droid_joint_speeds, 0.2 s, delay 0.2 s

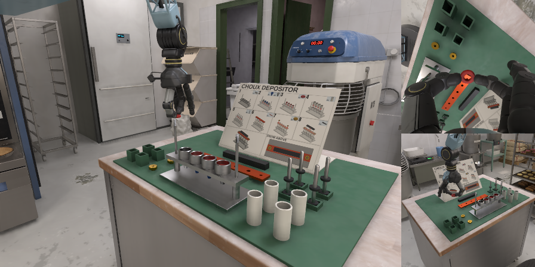R joints -38 62 -12 91 22 29 -6, 683 353 1078, 1 1 -100, 95 31 1, 24, tips 0 -26 158, 30 95 176, 0 22 160, -30 94 176. Torso joints 895. Camera -15 -260 1277, 78 56 -28, 58 -82 -2

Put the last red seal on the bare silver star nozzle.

[0.02, -0.21, -0.05, 0.38, 0.26, -0.14, 0.36, 0.94, 0.000, 0.000, 0.000, 0.000, 0.000, 0.000, 0.000, 0.000, 0.000, 0.000, 0.000, 0.000, 0.001]
